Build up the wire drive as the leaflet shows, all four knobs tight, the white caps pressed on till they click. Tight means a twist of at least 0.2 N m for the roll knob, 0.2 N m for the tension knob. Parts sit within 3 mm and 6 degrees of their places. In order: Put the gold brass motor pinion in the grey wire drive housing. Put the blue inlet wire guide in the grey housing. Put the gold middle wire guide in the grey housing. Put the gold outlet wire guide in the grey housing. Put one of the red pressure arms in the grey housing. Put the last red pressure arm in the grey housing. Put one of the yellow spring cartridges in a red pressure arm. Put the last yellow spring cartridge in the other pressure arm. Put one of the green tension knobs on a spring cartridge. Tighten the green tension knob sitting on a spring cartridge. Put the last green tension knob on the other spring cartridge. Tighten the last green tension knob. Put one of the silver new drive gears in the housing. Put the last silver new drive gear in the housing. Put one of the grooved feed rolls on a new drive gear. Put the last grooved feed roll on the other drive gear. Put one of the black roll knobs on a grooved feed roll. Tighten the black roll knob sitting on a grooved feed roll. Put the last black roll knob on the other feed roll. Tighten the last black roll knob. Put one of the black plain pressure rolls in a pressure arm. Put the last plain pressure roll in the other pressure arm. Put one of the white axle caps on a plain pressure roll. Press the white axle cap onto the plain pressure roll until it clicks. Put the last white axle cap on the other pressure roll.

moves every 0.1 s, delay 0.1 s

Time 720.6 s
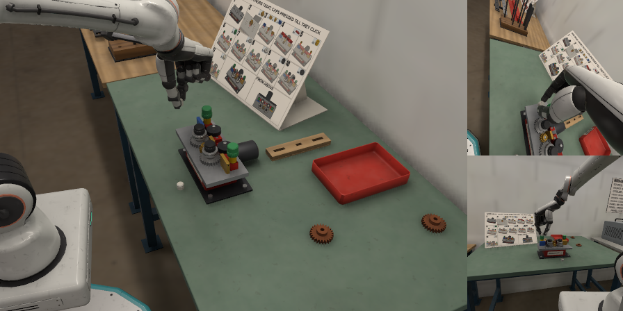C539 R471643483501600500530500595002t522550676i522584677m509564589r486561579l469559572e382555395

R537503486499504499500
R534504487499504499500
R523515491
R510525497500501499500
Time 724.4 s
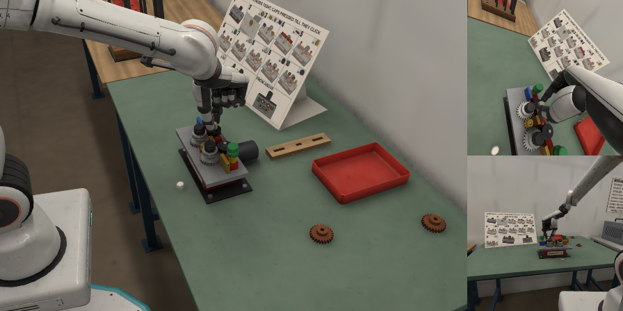C539 R490656477501600499536500593002t523551676i522583677m509564589r486561580l469559572e395554403

R499501499t502523492i504478492m500500499r500500499l501500499
hold
R500501499
R499502499
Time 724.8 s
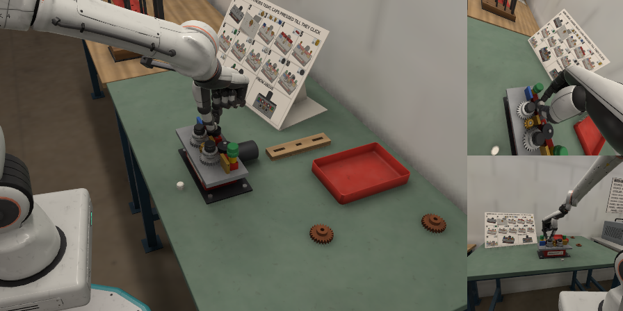C539 R490656476501600499536500593000t522552676i523583677m509564589r486561580l469559572e395554403

R499502499
R499502499
R500503499
hold
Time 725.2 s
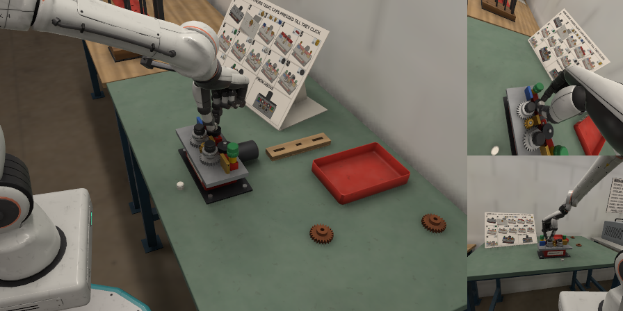C539 R490657476502600499536500593000t522552676i523584678m509563589r486561579l469559572e395554403

hold
R499503499t503525491i504474490
Rt503527490i504472489
R499504499t503528489
R499505499
Rm500501500
